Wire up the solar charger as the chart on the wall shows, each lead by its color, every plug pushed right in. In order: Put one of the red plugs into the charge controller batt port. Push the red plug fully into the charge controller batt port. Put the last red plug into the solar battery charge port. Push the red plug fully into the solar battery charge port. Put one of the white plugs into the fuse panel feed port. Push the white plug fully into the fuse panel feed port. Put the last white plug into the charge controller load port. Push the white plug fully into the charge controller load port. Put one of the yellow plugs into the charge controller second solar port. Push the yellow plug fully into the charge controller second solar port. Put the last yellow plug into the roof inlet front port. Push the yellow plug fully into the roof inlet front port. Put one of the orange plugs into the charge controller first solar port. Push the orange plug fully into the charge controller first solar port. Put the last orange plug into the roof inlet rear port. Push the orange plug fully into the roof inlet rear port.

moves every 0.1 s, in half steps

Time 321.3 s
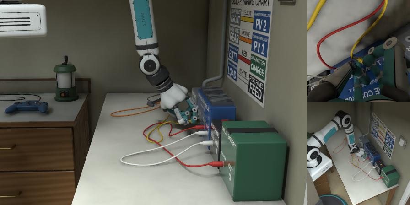C516 R531600545557582507582443510023t500528600i526492608m513510645r490508643l475492609e473450530

R504498501
R498498499
R495498497
R493500498
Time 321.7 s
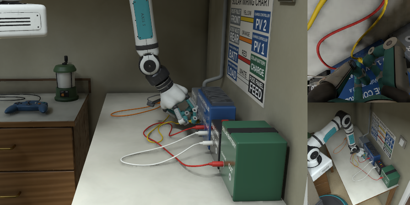C516 R531600545557582507581443510023t500528600i526492608m513511646r490509644l475492609e473450530

R493500498
hold
hold
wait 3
R496498499
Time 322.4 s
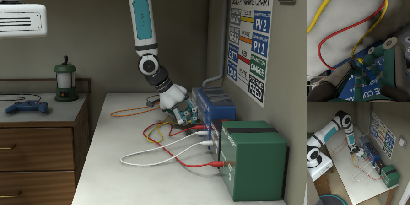C516 R531600545557582507581443510025t500528600i526492608m513513646r489511645l475492609e473450530

hold
hold
hold
Rm505507500r495507500
hold
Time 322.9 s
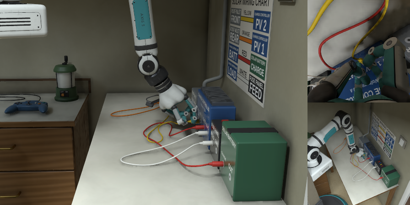C516 R530600546557582507581443510029t500528600i526492608m514516646r488514644l475492609e473450531

Rm505506499r495506499
Rm503505500r495507499
Rm500502500r497505501
Rm498501501r499503502
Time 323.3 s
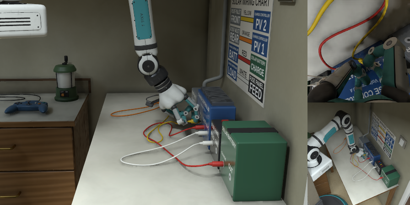C516 R530600546557582507581443510039t500528600i526492608m517521646r483521644l475492609e473450531

Rr501501502
hold
Rr501500501
Rr501500501
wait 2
R485502500500510500500
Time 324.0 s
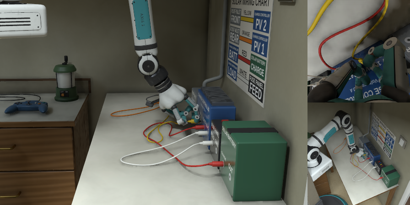C516 R530600546557582507581443510038t500528600i526492608m516521647r484522647l475492609e473450531

R474506504500518500500
R478506504
R492500500500504500500
hold
